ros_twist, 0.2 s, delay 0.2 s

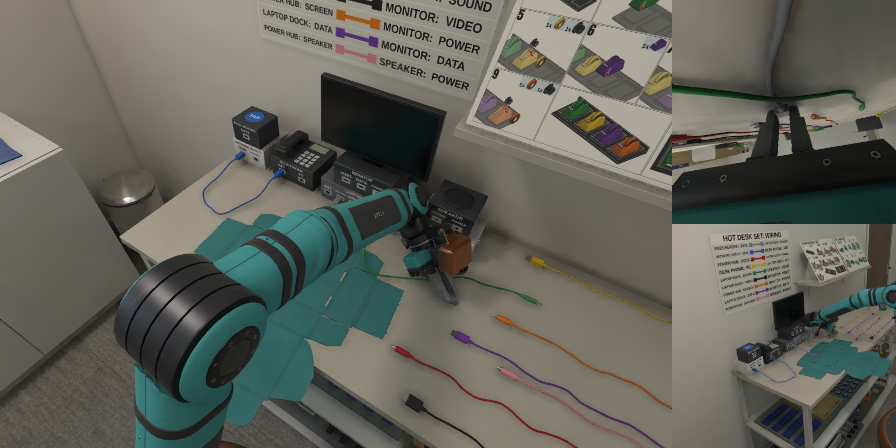R 754 -113 836, -15 -76 -63, 98 -19 0, 15. Camera 226 -213 1555, 53 43 -73, 66 -76 3

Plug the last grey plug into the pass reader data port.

twist: {linear: {x: -0.100, y: -0.105, z: 0.054}, angular: {x: 0.02, y: 0.01, z: 0.08}}
gripper: {position: 0.000}
